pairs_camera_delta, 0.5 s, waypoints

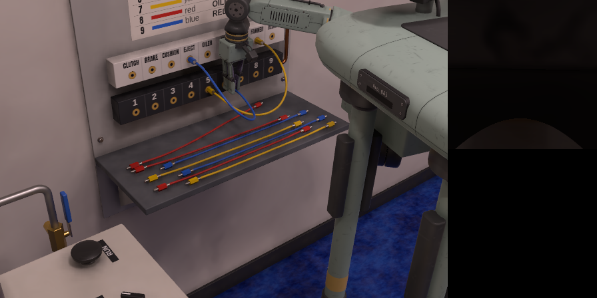R 27 -188 1628, -5 81 59, 80 -32 51, 14. Base. Camera 1637, -1 -85 -53

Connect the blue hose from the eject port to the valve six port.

position x=-4 y=-4 z=+4 rotation rx=+4.5 ry=-1.7 rz=+2.6 grip=-14 | base forward=+0 left=+0 turn_left=+0.0
